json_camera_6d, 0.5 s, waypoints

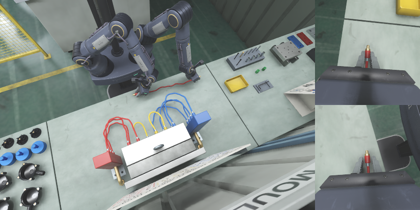R -143 -80 1118, -50 43 75, -21 -90 37, 26. L 285 -200 1155, 51 12 85, 39 85 -35, 15. Base. Camera 1019, 1 -38 -92
{"right": {"position": [-0.143, -0.080, 1.118], "rotation": [-0.839, -0.028, -0.543, -0.211, -0.904, 0.372], "gripper": 0.026}, "left": {"position": [0.285, -0.200, 1.155], "rotation": [0.768, -0.513, -0.383, 0.392, 0.850, -0.352], "gripper": 0.015}, "base": [0.000, 0.000, 0.000]}

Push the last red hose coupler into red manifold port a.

{"right": {"position": [-0.143, -0.079, 1.120], "rotation": [-0.839, -0.028, -0.544, -0.211, -0.904, 0.372], "gripper": 0.000}, "left": {"position": [0.285, -0.200, 1.155], "rotation": [0.768, -0.513, -0.383, 0.393, 0.850, -0.352], "gripper": 0.000}, "base": [0.000, 0.000, 0.000]}
